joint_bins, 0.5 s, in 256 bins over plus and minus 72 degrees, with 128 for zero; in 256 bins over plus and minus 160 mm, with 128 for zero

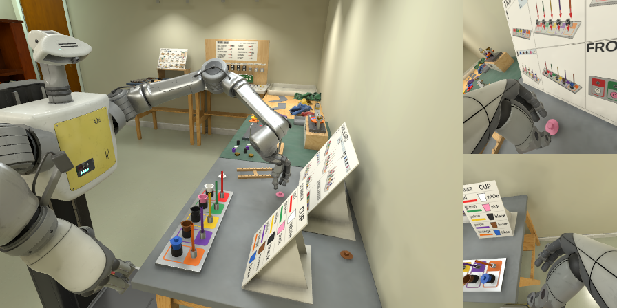R joints 111 111 -115 110 -56 59 -139, 461 -367 221, -26 65 -72, 84 -21 -50, 47, tips 13 19 135, 26 83 135, 7 83 136, -11 44 71. L joints 104 44 -119 74 -95 71 -69, 725 255 61, -1 0 -100, -49 -87 0, 26, tips 15 -29 135, 26 -71 136, 7 -72 135, -11 -43 71. Torso joints 635. Base. Camera 748 -661 579, -21 89 -40, 97 24 1

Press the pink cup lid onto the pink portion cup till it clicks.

128 128 128 128 128 128 128 117 128 128 128 128 128 128 128 128 128 128 128 128 126 128 128 125 128 126 126 64 128 128 128 128 128 128 128 128 128 128 128 128 128 128 128 128
